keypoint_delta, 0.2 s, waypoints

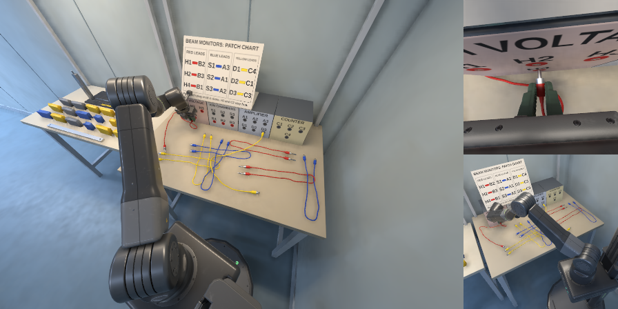R -245 631 815, 14 91 39, 95 0 -32, 12. Base. Head -57 50. Camera 1532, 0 77 64, 100 0 0

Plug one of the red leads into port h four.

R502500506511500496488500504 B500500500
